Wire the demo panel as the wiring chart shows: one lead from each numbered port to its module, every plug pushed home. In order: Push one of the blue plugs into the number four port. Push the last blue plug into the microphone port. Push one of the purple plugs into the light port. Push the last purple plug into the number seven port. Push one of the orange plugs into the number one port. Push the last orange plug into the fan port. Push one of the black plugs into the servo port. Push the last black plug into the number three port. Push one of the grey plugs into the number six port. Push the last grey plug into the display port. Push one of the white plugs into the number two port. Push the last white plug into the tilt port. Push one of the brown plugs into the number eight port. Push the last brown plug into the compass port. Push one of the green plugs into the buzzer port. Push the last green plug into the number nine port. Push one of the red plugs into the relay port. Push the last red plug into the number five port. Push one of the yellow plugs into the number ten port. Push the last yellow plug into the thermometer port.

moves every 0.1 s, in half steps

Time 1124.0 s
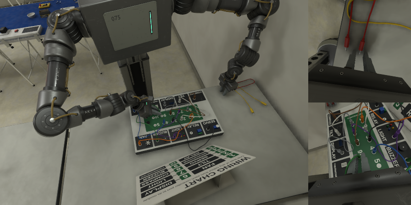C556 R496691360568573508512500401011e406617310 L596709405500600500533500406022e621601447

R504514500 L500502500
R513506501
R522502500
R526500499e534490496
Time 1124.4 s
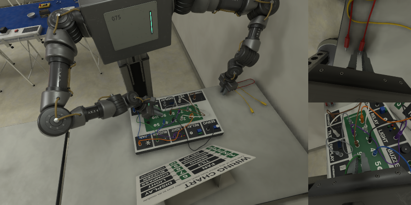C556 R500692360568573508512500401011e408619311 L596709405500600499533499406008e621601447

R528498500e535492499 L500500500
R520498499e522494498
hold
R498498499
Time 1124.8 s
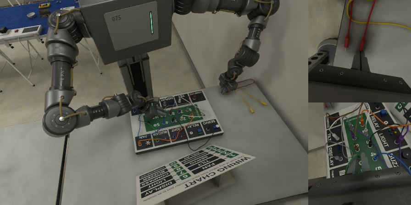C556 R503692360568573508513500401011e413617310 L596709405500600499533499406002e621601447

R489496500
R487498501
R487498501
R491500501
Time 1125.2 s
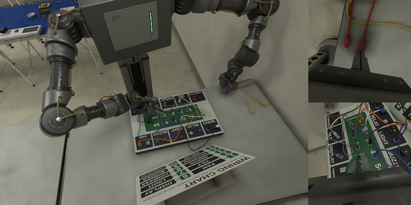C556 R500691361568573508512500401011e411617310 L596709405500600499533499406002e621601447

hold
R500502500502500501500
R500502500
R500508500
